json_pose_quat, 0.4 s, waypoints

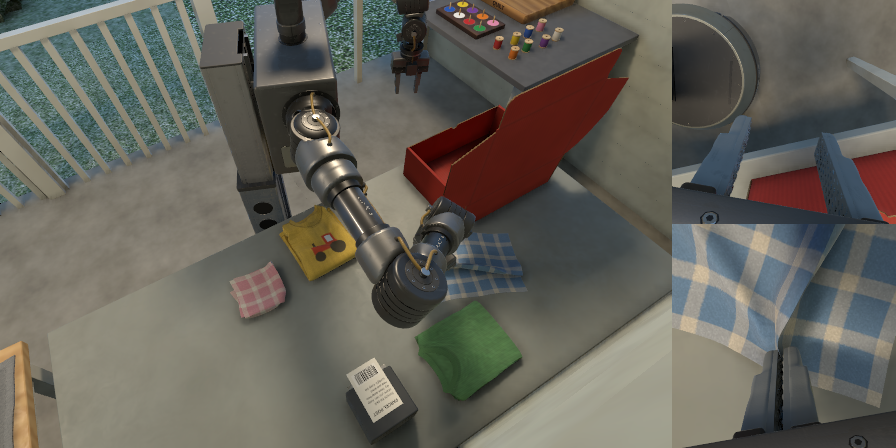R 352 -399 822, 17 8 -98, 46 -89 0, 2. L 391 180 971, -1 -1 -100, 100 -9 -1, 50. Base. Camera 69 -891 1777, 3 58 -82, 99 -12 -5
{"right": {"position": [0.352, -0.399, 0.822], "rotation": [0.021, -0.967, -0.235, -0.090], "gripper": 0.002}, "left": {"position": [0.391, 0.180, 0.971], "rotation": [0.002, -0.737, -0.676, 0.007], "gripper": 0.050}, "base": [0.000, 0.000, 0.000]}

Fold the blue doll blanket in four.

{"right": {"position": [0.323, -0.405, 0.821], "rotation": [0.013, -0.954, -0.287, -0.085], "gripper": 0.000}, "left": {"position": [0.390, 0.181, 0.971]}}
